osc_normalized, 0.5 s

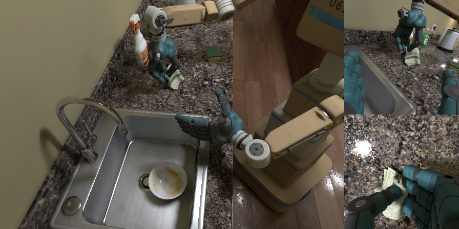R 561 -471 956, -1 7 -100, 75 -66 -5, 0, tips 0 -12 177, 43 13 183, 14 13 183, -14 13 183, -43 13 182. L 595 -168 989, 0 -99 -11, -97 -2 23, 156, tips 0 97 180, 43 -93 183, 14 -93 183, -14 -93 183, -43 -93 183. Camera 974 258 1650, -32 -56 -77, -81 58 -8

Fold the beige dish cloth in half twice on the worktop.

[0.000, 0.007, -0.016, -0.133, -0.111, 0.006, 1.00, 0.000, 0.000, 0.000, 0.000, 0.000, 0.000, 0.000, 0.000, 0.000, 0.000, 0.000, 0.000, 0.000, 0.000, 0.000, 0.000, 0.000, 0.000, 0.000, 0.000, 0.000, -1.00, 0.000, 0.000, 0.000, 0.000, 0.000, 0.000, 0.000, 0.000, 0.000, 0.000, 0.000, 0.000, 0.000, 0.000, 0.000]
